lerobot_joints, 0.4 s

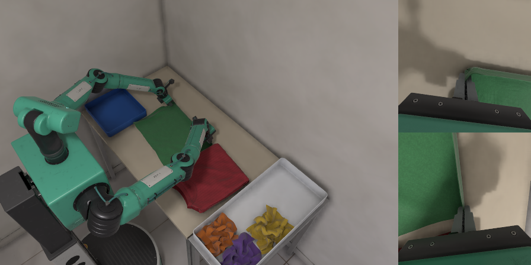R joints 69 -6 -97 31 -113 55 -43, 791 22 25, 34 0 -94, 94 0 34, 2. L joints 76 34 -114 49 -85 39 -165, 791 399 26, 35 0 -94, -7 -100 -2, 2. Torso joints 763. Base. Camera 27 -800 1543, 39 47 -79, 77 -64 0
{"right_j1.pos": 68.7, "right_j2.pos": -6.4, "right_j3.pos": -97.4, "right_j4.pos": 30.7, "right_j5.pos": -112.5, "right_j6.pos": 54.7, "right_j7.pos": -42.8, "right_grip.pos": 2, "left_j1.pos": 76.2, "left_j2.pos": 33.9, "left_j3.pos": -113.8, "left_j4.pos": 49.2, "left_j5.pos": -85.2, "left_j6.pos": 39.0, "left_j7.pos": -164.8, "left_grip.pos": 2, "t1.pos": 763.1, "forward.pos": 0.0, "left.pos": 0.0, "turn_left.pos": 0.0}

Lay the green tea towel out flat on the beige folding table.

{"right_j1.pos": 68.8, "right_j2.pos": -5.6, "right_j3.pos": -97.5, "right_j4.pos": 31.7, "right_j5.pos": -112.7, "right_j6.pos": 54.7, "right_j7.pos": -42.4, "right_grip.pos": 0, "left_j1.pos": 76.2, "left_j2.pos": 33.8, "left_j3.pos": -113.9, "left_j4.pos": 49.2, "left_j5.pos": -85.3, "left_j6.pos": 39.0, "left_j7.pos": -164.5, "left_grip.pos": 0, "t1.pos": 763.1, "forward.pos": 0.1, "left.pos": -0.1, "turn_left.pos": 0.0}
